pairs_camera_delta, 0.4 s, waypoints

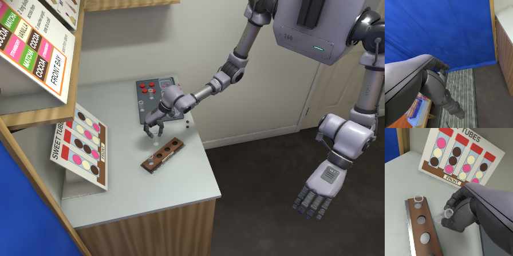R -178 31 1297, 4 82 57, -100 7 -3, 19, tips 15 27 124, 22 61 125, 5 62 125, -12 43 56, -28 40 51. L 354 210 828, 0 72 69, 72 -48 50, 96, tips 15 12 123, 26 -105 124, 5 -106 125, -16 -106 122, -40 -102 103. Base. Camera 1040, 0 -72 -70

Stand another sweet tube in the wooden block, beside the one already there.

R: position x=+16 y=+35 z=-24 rotation rx=-1.1 ry=+3.4 rz=+2.8 grip=-15 thumb thumb_x=+2 thumb_y=+14 thumb_z=-4 index index_x=-1 index_y=-8 index_z=-2 middle middle_x=+0 middle_y=-6 middle_z=-3 ring ring_x=+0 ring_y=+0 ring_z=+0 little little_x=+0 little_y=+0 little_z=+0 | L: position x=+0 y=+0 z=+0 rotation rx=+0.1 ry=+0.0 rz=+0.1 | base forward=+0 left=+0 turn_left=+0.0
